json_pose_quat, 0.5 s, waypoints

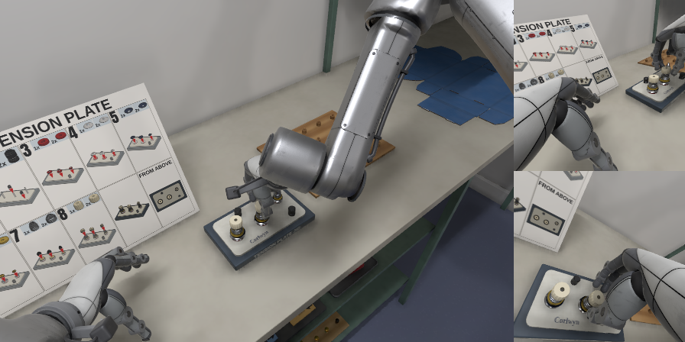R 541 -142 80, 0 0 -100, 91 -42 0, 35, tips 14 25 134, 26 76 135, 6 76 135, -11 44 71. L 532 128 78, -6 -46 -89, -91 40 -15, 104, tips 9 10 133, 25 -112 135, 6 -113 135, -11 -113 131. Base. Camera 189 160 601, 56 -47 -68, -67 -74 -4
{"right": {"position": [0.541, -0.142, 0.080], "rotation": [0.003, 0.844, 0.536, 0.000], "gripper": 0.035, "thumb": [0.014, 0.025, 0.134], "index": [0.026, 0.076, 0.135], "middle": [0.006, 0.076, 0.135], "ring": [-0.011, 0.044, 0.071]}, "left": {"position": [0.532, 0.128, 0.078], "rotation": [0.150, 0.517, -0.823, 0.183], "gripper": 0.104, "thumb": [0.009, 0.010, 0.133], "index": [0.025, -0.112, 0.135], "middle": [0.006, -0.113, 0.135], "ring": [-0.011, -0.113, 0.131]}, "base": [0.000, 0.000, 0.000]}

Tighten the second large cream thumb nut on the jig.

{"right": {"position": [0.540, -0.143, 0.080], "rotation": [-0.001, 0.570, 0.822, -0.002], "thumb": [0.015, 0.025, 0.134], "ring": [-0.011, 0.044, 0.072]}}
